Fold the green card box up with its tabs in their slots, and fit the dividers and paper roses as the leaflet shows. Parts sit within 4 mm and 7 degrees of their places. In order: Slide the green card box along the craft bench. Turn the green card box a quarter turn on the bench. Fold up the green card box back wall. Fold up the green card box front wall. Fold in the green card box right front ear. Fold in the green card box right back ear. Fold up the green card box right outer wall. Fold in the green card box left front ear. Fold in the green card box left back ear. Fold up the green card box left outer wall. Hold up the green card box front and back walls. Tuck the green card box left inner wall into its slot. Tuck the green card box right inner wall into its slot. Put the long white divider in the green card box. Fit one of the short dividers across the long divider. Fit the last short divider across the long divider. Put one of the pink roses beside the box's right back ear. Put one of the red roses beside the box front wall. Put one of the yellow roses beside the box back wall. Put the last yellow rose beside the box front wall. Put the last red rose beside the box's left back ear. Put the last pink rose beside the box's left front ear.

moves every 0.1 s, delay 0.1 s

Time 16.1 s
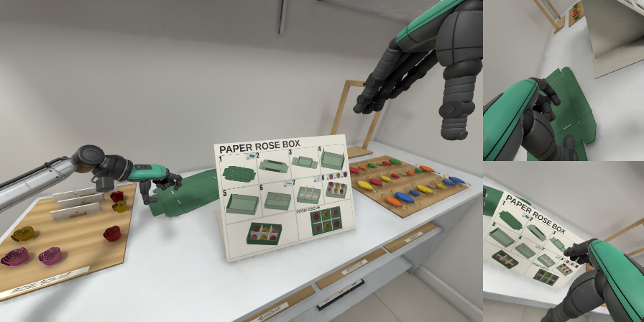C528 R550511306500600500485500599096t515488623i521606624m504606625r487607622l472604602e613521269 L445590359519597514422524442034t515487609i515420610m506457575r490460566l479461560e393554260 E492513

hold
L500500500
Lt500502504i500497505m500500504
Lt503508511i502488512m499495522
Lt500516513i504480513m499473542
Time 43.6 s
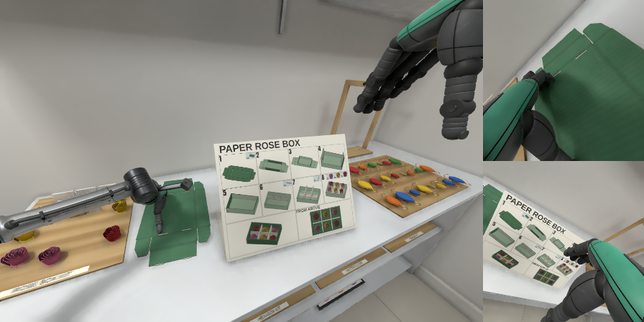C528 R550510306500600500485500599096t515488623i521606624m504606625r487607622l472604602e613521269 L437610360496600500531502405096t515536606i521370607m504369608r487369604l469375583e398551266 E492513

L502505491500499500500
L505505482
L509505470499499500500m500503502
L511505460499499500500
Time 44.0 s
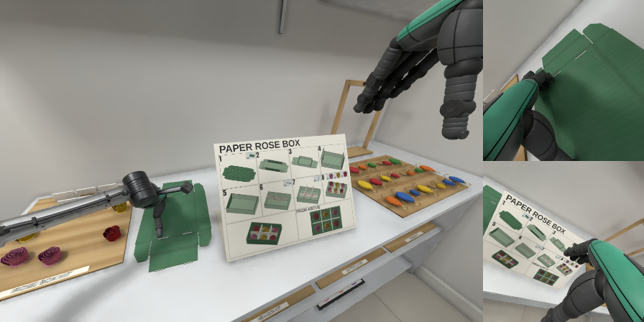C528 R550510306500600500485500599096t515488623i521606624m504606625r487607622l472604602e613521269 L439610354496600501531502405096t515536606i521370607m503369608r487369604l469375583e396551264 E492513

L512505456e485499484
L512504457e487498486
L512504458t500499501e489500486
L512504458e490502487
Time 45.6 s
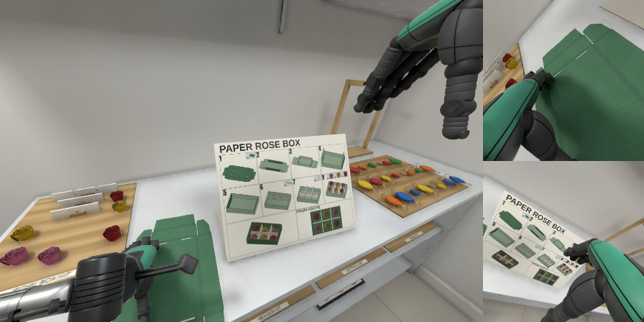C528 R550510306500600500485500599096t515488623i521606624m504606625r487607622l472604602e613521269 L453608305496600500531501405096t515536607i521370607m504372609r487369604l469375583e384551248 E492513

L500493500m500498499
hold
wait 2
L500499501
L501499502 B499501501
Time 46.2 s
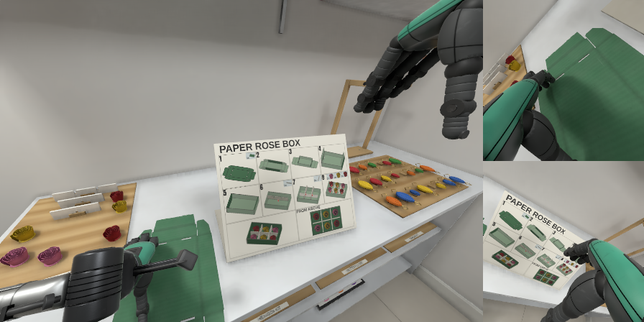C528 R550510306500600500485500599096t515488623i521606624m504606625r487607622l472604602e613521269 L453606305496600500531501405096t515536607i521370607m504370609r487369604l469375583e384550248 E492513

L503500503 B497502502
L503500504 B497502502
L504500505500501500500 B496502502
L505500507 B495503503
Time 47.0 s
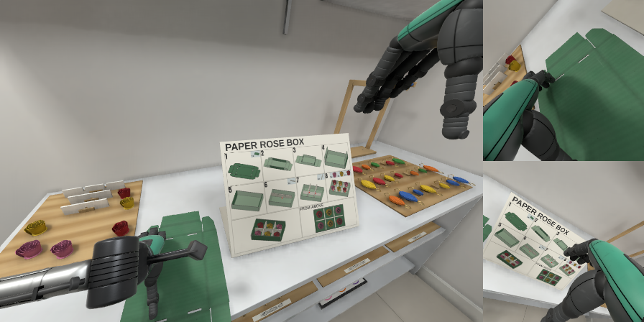C528 R550510306500600500485500599096t515488623i521606624m504606625r487607622l472604602e613521269 L456606310496600500530501405096t515537607i521370607m504370608r487369604l469375583e386551253 E492513

L509500511500502500500 B491505506
L510499512 B490506507
L510499513500501500500e510498512 B490506507
L511500513500502500500e511497513 B489506508
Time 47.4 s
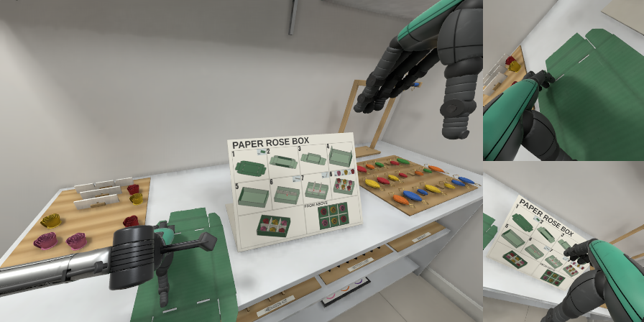C528 R550510306500600500485500599096t515488623i521606624m504606625r487607622l472604602e613521269 L460606315495600500528501404096t515537607i521370607m504370608r487369604l469375583e390552257 E492513

L512500515 B488507508
L513500515501502500500 B488507508
L513499515 B488507509
L513499516500502500500 B487508509
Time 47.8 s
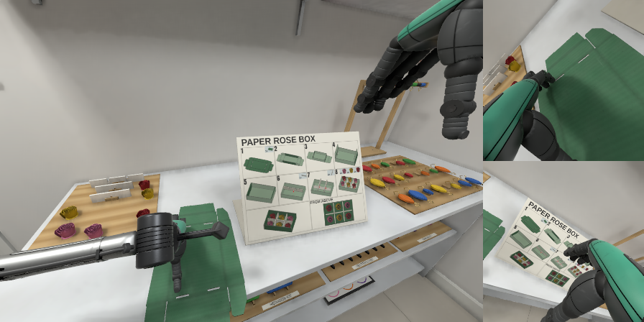C528 R550510306500600500485500599096t515488623i521606624m504606625r487607622l472604602e613521269 L465606322495600500525501403096t515537607i521370607m504370608r487369604l469375583e395551263 E492513

L514499516 B487508509
L515499516501502499500 B487508510
L516500517 B486508510
L516500517500502500500 B485508510
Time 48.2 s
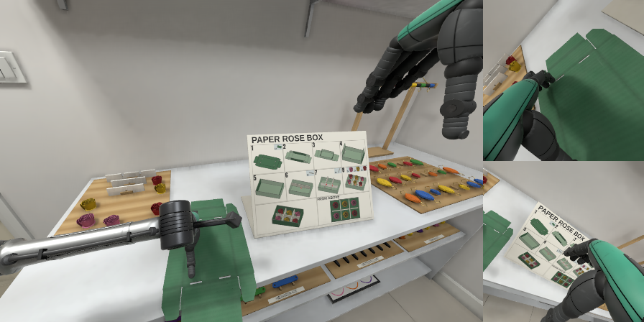C528 R550510306500600500485500599096t515488623i521606624m504606625r487607622l472604602e612521268 L471606328495600500523501403096t515537607i521370607m504370608r487369604l469375583e401552267 E492513

L516500517500502500500 B485509510
L516499517501502500500e517497511 B486509510
L516499517501502500500 B486509510
L516500518500502500500 B485509510
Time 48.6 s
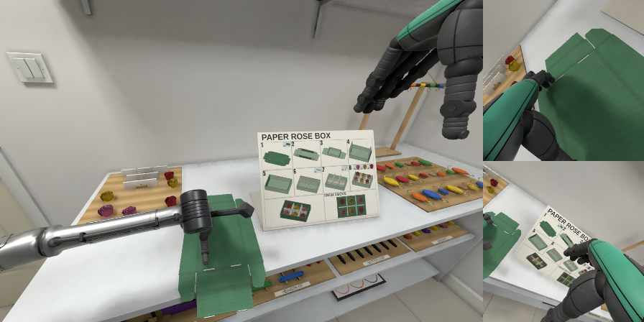C528 R550510306500600500485500599096t515488623i521606624m504606625r487607622l472604602e613521269 L478606337496600500520501402096t515537607i521370607m504370608r487369604l469375583e409552273 E492513

L517500517500502500500 B485509510
L517499516501502500500 B485508510
L517499516501502500500 B486508510
L517500516501502499500 B486508510
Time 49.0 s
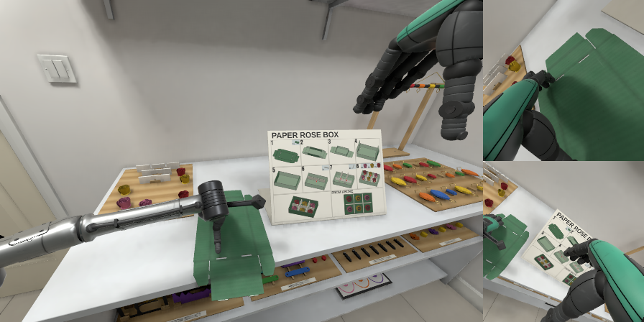C528 R550511306500600500485500599096t515488623i521606624m504606625r487607622l472604602e613521269 L486606344495600500517501401096t515537607i521370607m504370608r487369604l469375583e417552278 E492513

L517500516501502499500 B486508510
L516500515500502500500 B486508510
L516498514500502500500 B487508509
L515499514501502500500e518496506 B487508509
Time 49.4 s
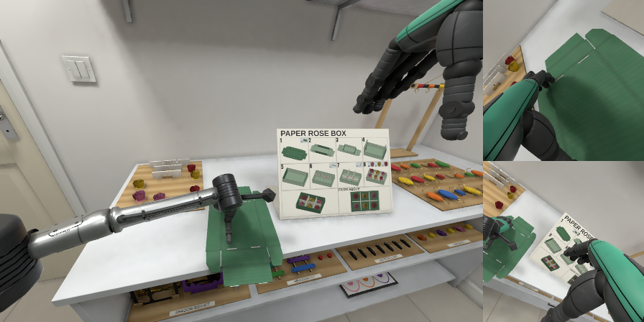C528 R550511306500600500485500599096t515488623i521606624m504606625r487607622l472604602e613521269 L493606351496600500514501401096t515537607i521370607m504370608r487369604l469375583e426553281 E492513

L515500514501502500500 B487508509
L514499513501502500500 B488507508
L514499512 B489507508
L514500511500501500500 B489507508
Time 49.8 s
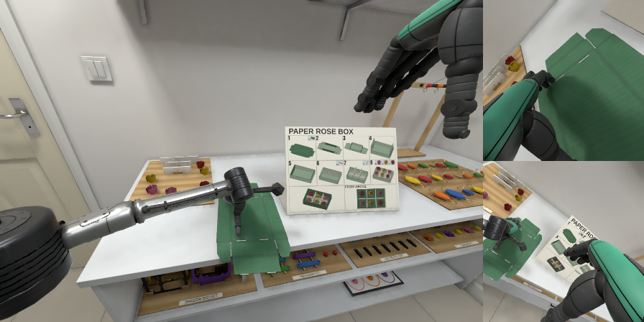C528 R550510306500600500485500599096t515488623i521606624m504606625r487607622l472604602e613521269 L500606357495600501511501401096t515537607i521370607m504370608r487369604l469375583e435551283 E492513

L513500510500502500500 B490506507
L512499510 B491505506
L511500510501501500500 B491505506
L510500509 B491505506
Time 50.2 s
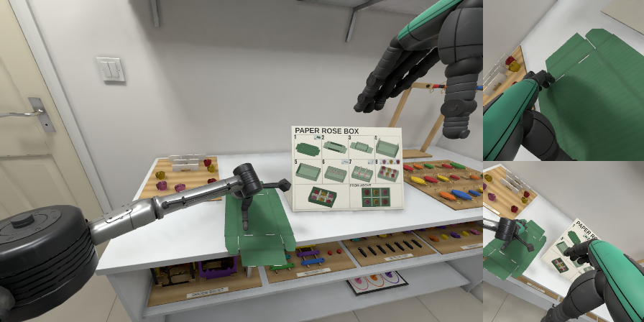C528 R550510306500600500485500599096t515488623i521606624m504606625r487607622l472604602e613521269 L505606362495600500509501400096t515537607i521370607m504370608r487369604l469375583e443552284 E492513

L509499507501501500500 B492505505
L508499506 B494504505
L507500506500501500500 B495503504
L506500506 B495503503
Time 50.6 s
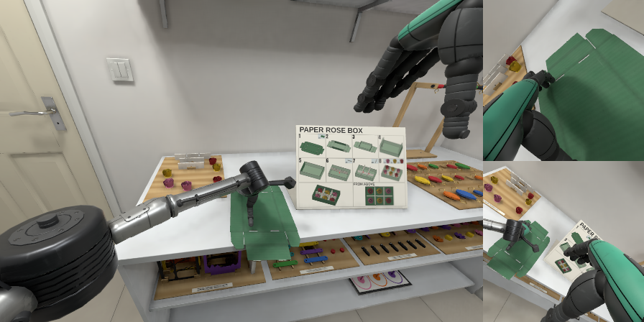C528 R550510306500600500485500599096t515488623i521606624m504606625r487607622l472604602e613521269 L510605366495600501507501400096t515537607i521370607m504370608r487369604l469375583e449552284 E492513

L506500504 B496503503
L504499503 B497502502
B497501502
L502500501500501499500
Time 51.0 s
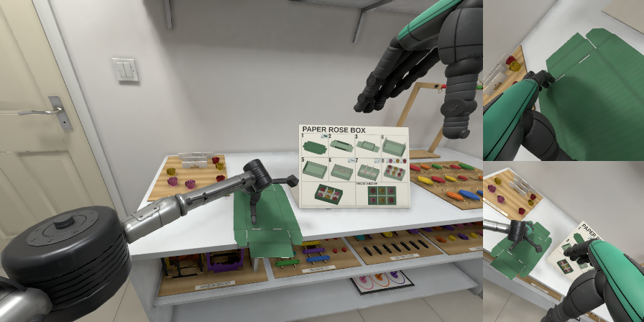C528 R550510306500600500485500599096t515488623i521606624m504606625r487607622l472604602e613521269 L512606368495600501507501400096t515537607i521370607m504370608r487369604l469375583e454551284 E492513

hold
L500500501500500500500
hold
L500499499
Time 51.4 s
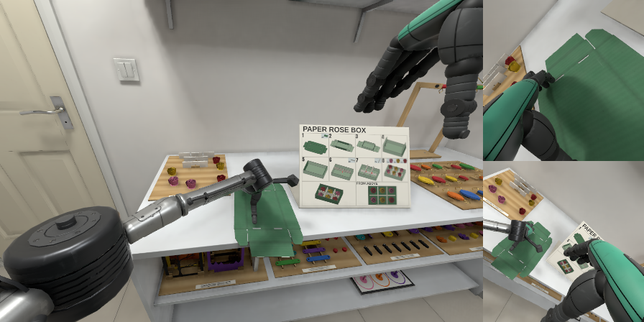C528 R550510306500600500485500599096t515488623i521606624m504606625r487607622l472604602e613521269 L512606368496600501506501400096t515537607i521370607m504370608r487369604l469375583e454551283 E492513

hold
hold
hold
E501502
E510517
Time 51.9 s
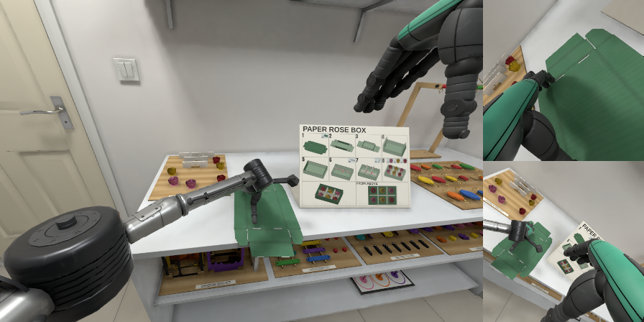C528 R550510306500600500485500599096t515488623i521606624m504606625r487607622l472604602e613521269 L512606368496600501506501400096t515537607i521370607m504370608r487369604l469375583e454551283 E492513

E524540
E535556
E533553
hold
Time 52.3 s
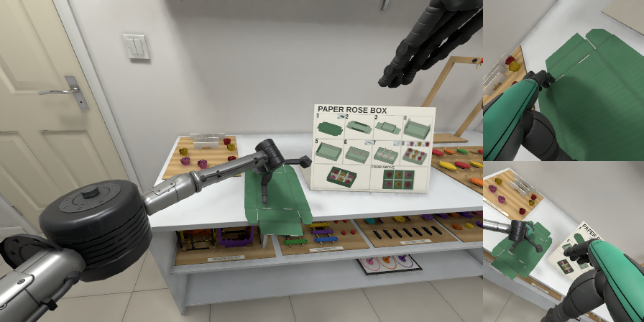C535 R556507303500600500493500600096t515488623i521606624m504606625r487607622l472604602e616518261 L523603367496600501499501400096t515537607i521370607m504370608r487369604l469375583e458549288 E496521

hold
hold
hold
hold
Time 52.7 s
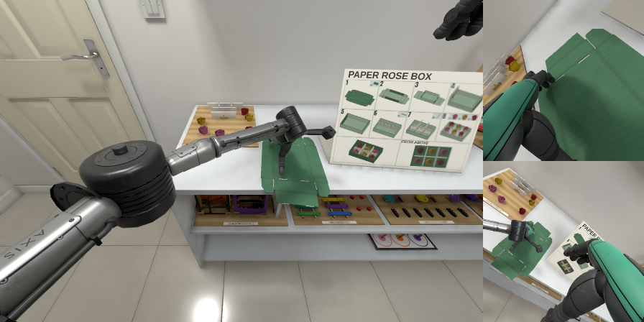C542 R561505300500600500500500600096t515488623i521606624m504606625r487607622l472604602e618516253 L533600366496600501491501400096t515537607i521370607m504370608r487369604l469375583e463546291 E500527

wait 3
Ri498500500m500488501r500494501l500499500
Ri496500500m500457488r500467498l502482507
Ri495500500m502442464r502439474l505451500
Rm502458455r502446453l507438474
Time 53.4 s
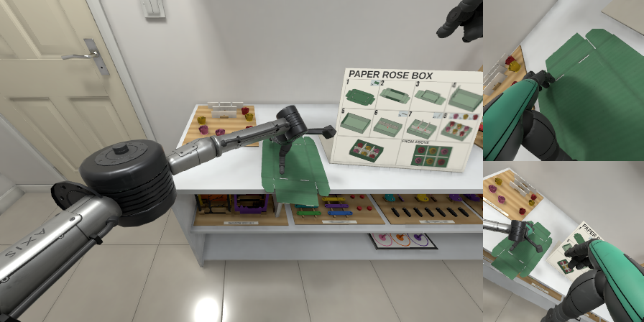C542 R561505300500600500500500600087t515488623i518605624m504574620r487583622l473592607e618516253 L533600366496600501491501400096t515537607i521370607m504370608r487369604l469375583e463546291 E500527

Ri498500500m502482467r504471452l505458454
Rr502493474l503487462
Rm500498493r500499492l501500483
Rm500499495r500501495l501500494
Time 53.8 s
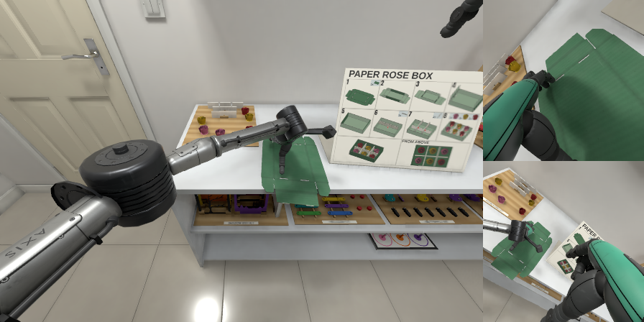C542 R561505300500600500500500600072t515488623i515605624m506544579r490539571l478539564e618516253 L533600366496600501491501400096t515537607i521370607m504370608r487369604l469375583e463546291 E500527

R499503502l500500496 L500502500
R497509507499499500500r500500498l500500498e502500496 L500506500500501500500
R497516512498498500500t500502501i500498501r500500499l500500499e503502495 L500509500500502500500
R497520515498498500500t500507502i500493502m500500499r500500498l500500499e503505497 L500510501500502500500
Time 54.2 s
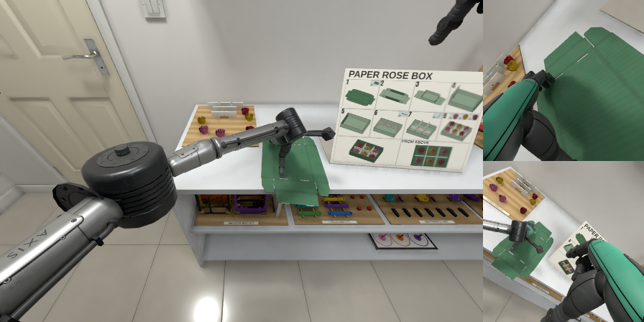C542 R560508302500600499499501600072t515488623i515605624m506543574r490540567l479539560e618516253 L533602366496600501490501400096t515537607i521370607m504370608r487369604l469375583e463547291 E500527

R496522517498498500500t500502501i500498501m501500500r500500499e502508501 L500508501
R496522518499498500500i500502499 L501504500500501500500t499500500
R496523518499498500500t500499500i500503499 L500503497
R496523518498498499500t500501500m499500500 L499503493500501500500t498499500
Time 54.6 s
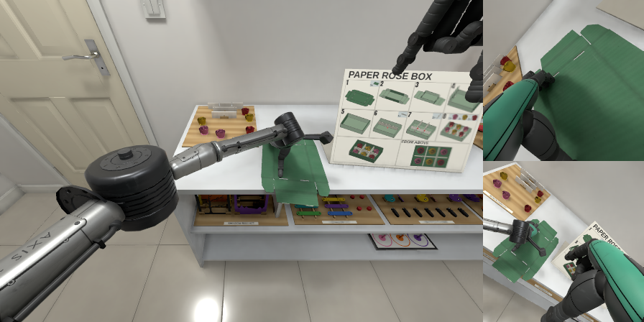C542 R559518309500600496496504600066t515491624i515600626m507543574r490540566l478539559e619519253 L533604367496600502488501401096t515537606i521370607m504369608r487369604l469375583e463548291 E500527

R495523517498497499500m499500500 L498503488500502500500
R494523517498497500500 L495502482500505500500t500499500
R494523517498498500500t500502501i500501500 L493502480500508500500
R495523517498498500500t500507502i500496501m500500499r500500499 L490502484500510500500t501499500
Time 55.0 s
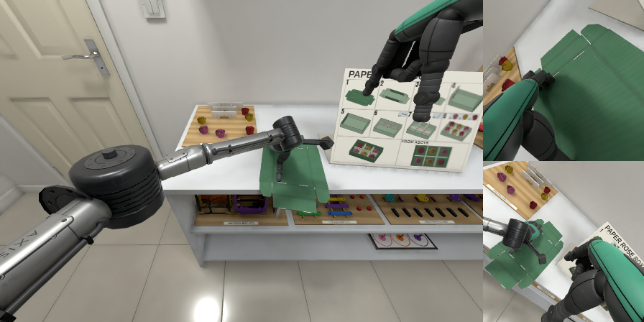C542 R556528317501600492492508599063t515493624i516599626m506543574r490540566l478539559e618522256 L532604361496600502483502401096t514537606i521370607m504369608r487369604l469375583e457549292 E500527

R496523517498498500500t500501500i500502499m500501500r500500501 L488502490500513500500m500502501
R496523517499498500500t500504501i500498501r500501500 L486502494500516500500t501499501
R495523517499497500500t500512502i500489502m500500498r500501498l501500498 L485502497499518500500
R495523517498497499500t500501499i500498499m500499500r499500500l500500501 L485502499499519500500e476499500
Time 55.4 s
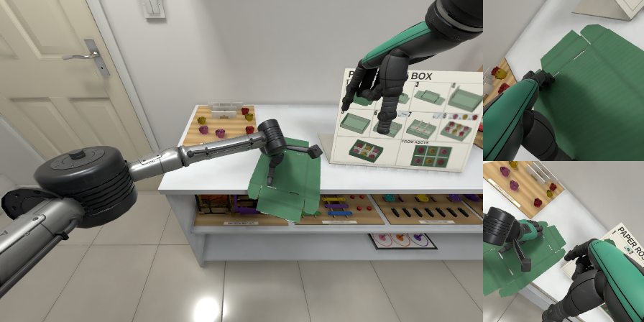C542 R555538324502599490489511599059t515497626i516597626m506544574r490540566l478539559e617526259 L527604357497600503463502407096t516537605i521370607m504369608r487369604l469375583e445550293 E500527

R495522518498498499500t500502500i500496500r500499500l500500501 L487503500500519500500e479498499
R495522518498498500500t500514501i500485501m500500498r500500498l500500499 L487503501500518500500
R495522517498498500500t500497499i500501499m500501501r500500501l501500500 L487503500500518500500t499499501
R495522517499498500500t500495498e495505508 L487503500500518500500
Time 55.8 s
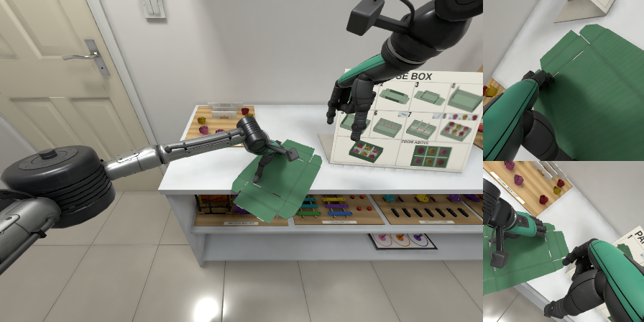C542 R552548332503599486485515598040t515508627i515584628m506543572r490540564l478539558e615529263 L521605358497600504440502420096t516537605i521370607m504369608r487369604l469375583e436549293 E500527

R494522518499498500500m500500502r500500502l500500501e494502508 L486503500500518500500m501502502
R494522519498498500500t500497499i500501499e492505511 L486503500499518500500t498499502
R494523518498497500500t500509501i500488501m500500498r500500498l500500499e491507511 L486503499499517500500t498498502m501503502
R495524517498497500500t500503500i500498500m501500500r500501500l501500500e492508510 L487503498500517500500
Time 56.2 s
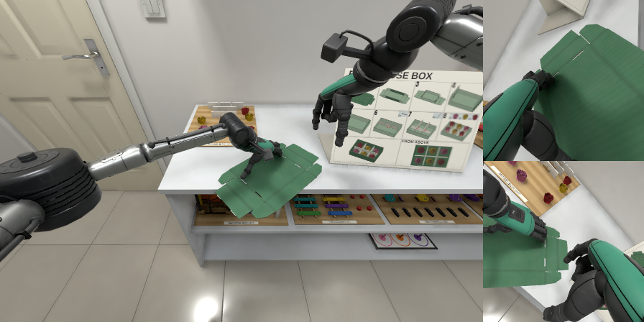C542 R550557339504599483482517597053t515500625i516592625m506544574r490540566l479539559e612530267 L517604358498600504423501437096t516537606i521370607m504369608r487369604l469375583e430550292 E500527

R496521517499498500500t500507500i500494500m500500499r500500499 L486503497500517500500
R495524516499498499500t500496499i500505499m500500501r500500501l500500501 L486503497499516500500
R494523516498498499500t500499498i500501496 L486503497499516500500m502503501
R495523517498498500500t500500497i500502499 L487503496500517500500
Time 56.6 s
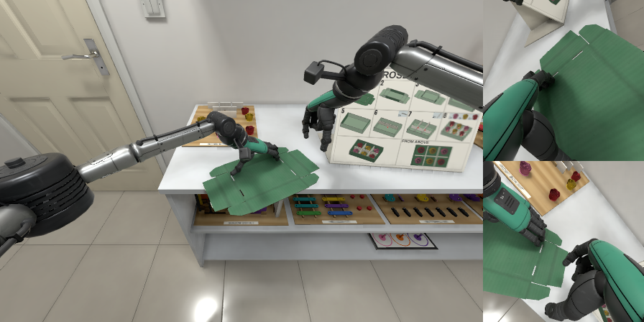C542 R548568347505598480478521595046t515504625i515587625m506544574r490540566l479539559e608534272 L511604357499600505409501460096t515536606i521370607m504369608r487369604l469375583e427551291 E500527

R496523518498498500500t500506500i500496500m500500499r500500499l500500499 L486503495500517500500
R496522518499498500500t500501498i500501499m500499500r500500501l501500500 L485503495499516500500
R496520516499498500500t500502501i500497499m500499500r500500499 L485504495499515500500
R496518514499498500500t500505501i500495499m500500498r500500498l500500498 L484504494499515500500m500501501
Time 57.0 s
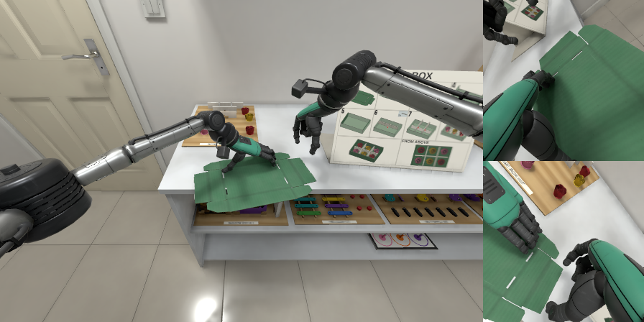C542 R546578354506597477475524594042t516507623i516586623m506543574r490540566l479539559e602537277 L506604355501600505402502483096t515536606i521370607m505370608r487369604l469375583e425553290 E500527

R496516512499498499500t500499498i500499495m500501500r499500500l500500501 L485504494500514500500
R497513510t500502497i500501500r500500501l500500501 L487503495500511500500t499499501
R499508507500499500500t500508500i500494500m500500499r500500499l500500499 L491503497499507500500
R500504503t499498498i499501498m500500501r500500501l501500500 L495503498499504500500
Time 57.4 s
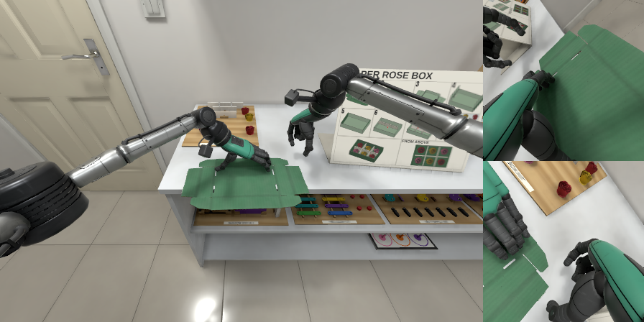C542 R545585359507597475473526593040t515510621i515585622m506544574r490540566l479539560e598540280 L500604353502600505400502500096t514536606i521370607m504370608r487369604l469375583e423554289 E500527

R500501500t500501498i500499499m500500501r500500501 L498503499
Rt501508497i501493499m500500498r500501498l500500499
Rt500498497i500503499m500500501r500501500l500500501
Rt500501500i500498499m500500499r500500499l500500499 L499501500e499496501
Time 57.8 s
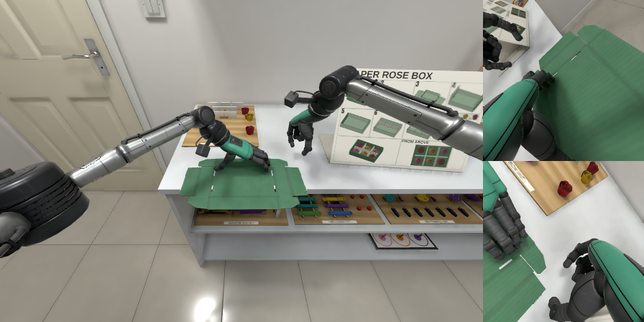C542 R545585359507597475473526593030t516516620i516578621m506544573r490541565l479539559e597540280 L500604352502600505400502502096t514536606i521370607m504370608r487369604l469375583e423555289 E500527

Rt500504500i500495499m500500497r500500497l500500498 L499495500t500499500m501501501e498494501
Rt499496499i500504499m500500501r500500501l500500501 L498490495
Rt499494498r500500502 L497488487500500500500t501500500m500499500
R494500501499502500500r500500502 L495490475m499499499
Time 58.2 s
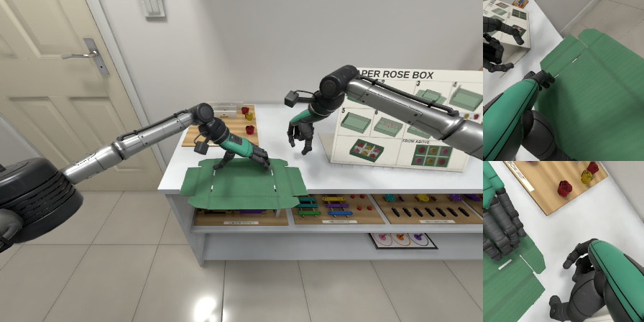C542 R545585359507597475473526593034t515513619i516581619m506544573r490540565l478539559e597540280 L499601351501600504400501502096t514536606i521370607m505371609r487369604l469375583e422553289 E500527

R482504506497504499500r500500501e482496512 L492491463
R470508509496506499500t501501498i500499500 L491491456500499500500
R463511510495507499500t501505499i500495500m500500499r500500499l500500499 L491491454500498501500
R463516508495507499500t501501498i500499499m500500499r500499500 L494492456e473493484
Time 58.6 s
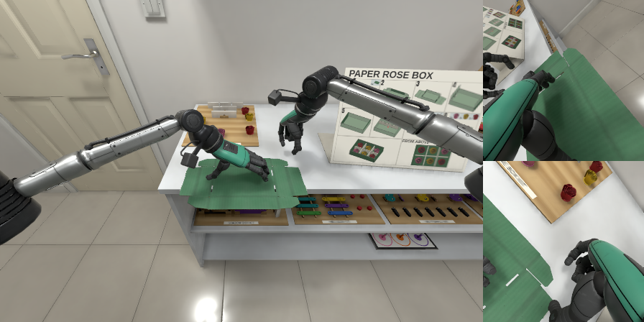C542 R536588362506595470479531593039t515510617i515585619m506544574r490540566l478539560e590540285 L496597335501600506400501501096t515536607i521370607m504370608r487369604l469375583e409552283 E500527

R466519505496507499500t500504500i500496500m500500499r500500499 L496493463499499501500
R471519502497506499500t500498498i500502497m500500501r500500501l501500500 L498494475499499501500
R477516500498504499500t500502495i500498495m500500501 L499498488
R484511500499502500500t500508499i500492499m500500499r500500499l501500499
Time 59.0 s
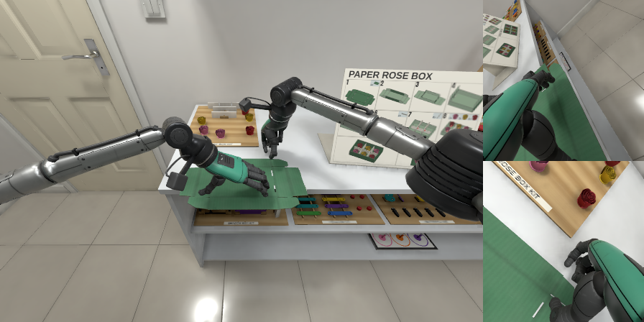C542 R521596364505593463489537592036t515512615i516582617m506544574r490540566l479539559e575542291 L494595321499600506400499499096t515536607i521370607m504370608r487369604l469375583e400550278 E500527

Rt500499498i500500498m500499500r499500500l500500501
R499501500t500501500i500499499m500499500r500500499l500500501
Rt500507498i501493497m500500498r500500498l500500498
Rt500499497i500501498m500501500r500500501l501500500
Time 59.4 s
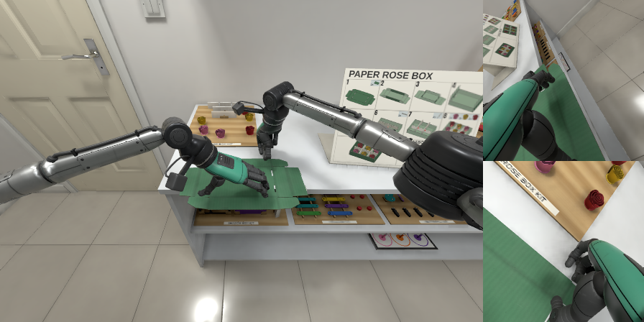C542 R519598364504593463490538592031t515515613i516579614m506543574r490540565l479539560e571543292 L494595321499600505400499499096t515536607i521370607m504370608r487369604l469375583e400550277 E500527

Rt500503499i500498499m500501499r500500499l500500499 Li500501501
Rt501508497i501493497m500500497r500501498l500501498 Lt500497504i501506506m501503503r500507504l500501502
Rt501514496i502486495r500500497l501500497 Lt502489510i502517513m501510509r499539511l501515514
Rm500500497r500500497l501501497 Lt501483513i502520514m502516513r501578491l506557520
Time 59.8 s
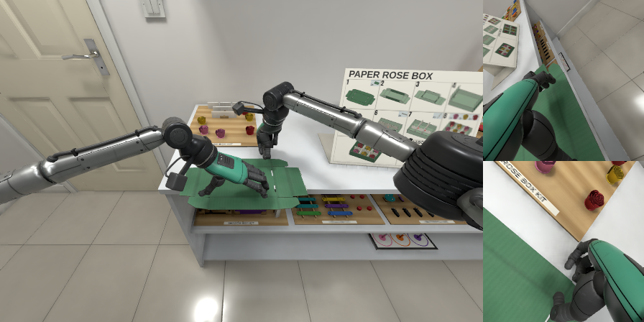C542 R519598364504593463489538592019t516523610i516571611m506544571r490541563l479540557e571543292 L494595321499600505400499499096t515534609i522373611m504372610r487374607l469376585e400550277 E500527

Ri501495496m500500497r500500497 Lt501482512i501517511m502516512r502577462l509580494
Rt500501499i500500499m500500497r500500497l500500498 Lt502487507i501509505m501514508r502545453l507564462
Rm500500497r500500497l500500498 Lt499493503i500505502r501513471l504528458
Rm500500497l500500498 Li500502501m500505502r501502493l501504478
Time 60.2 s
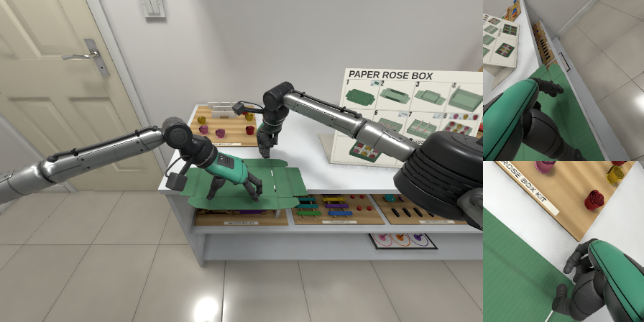C542 R519598364504593463489537592008t516531607i518564607m506544567r490540560l479540554e571543292 L494595321499600505400499499096t517514622i524393624m506391624r489459572l478460572e400550277 E500527

Rm500500497r500501498l500501498 Lr501500498
Rt500489502i500503501m500500509r500500507l500499506 Lr501500498l501500498
Rt500491500i499508501 Lr500500498
Rt500488500i499513500m500500507 Lr500500498l500500499
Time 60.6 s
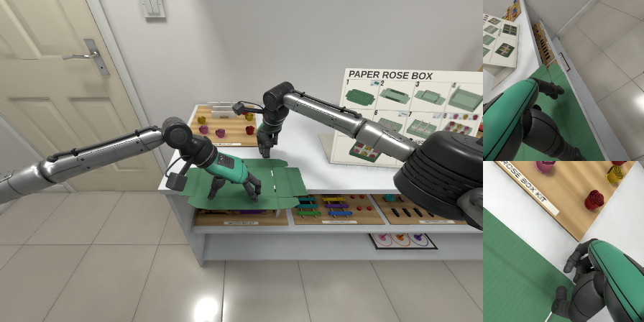C542 R519598364504593463489537592015t516525608i518566608m506543570r490540562l479539556e571543292 L494595321499600505400499499096t515513623i524394624m506394625r490460567l479461560e400550277 E500527

Rt499491502i498513503m500500502 Lr500500499
Rt499493502
hold
L500501499t500496501i500504501m500504500
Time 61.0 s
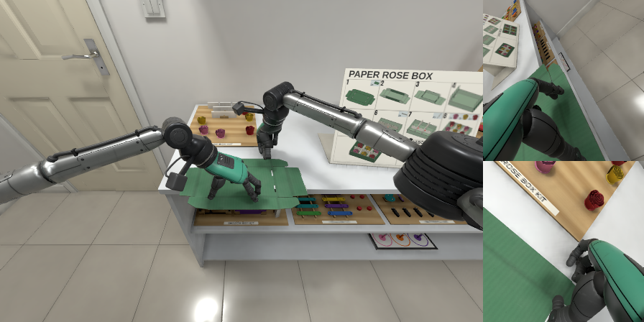C542 R519598364504593463489538592032t515514609i516580611m506543574r490540566l478539559e571543292 L494595321499600505400499499096t515513623i524394624m506394625r490460566l478461559e400550277 E500527

R500502499 L501508499t500490501i500509501m500505500
R500504499500501500500 L501514499i500506501m500505500
R500505499 L501514500i500505500m500505500
R500503498 L501510500m500505500
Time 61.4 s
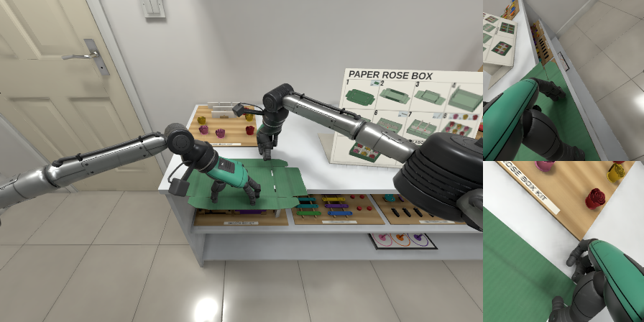C542 R519599364504593463490538592033t515514609i515581611m506543574r490540566l478539559e571544292 L495598321499600505400499499089t516504624i523402626m506399625r490460566l478461559e400551277 E500527

R500501496 L501505499i500501500
R501500494
R501500489
R500500486 L500500500i500501500
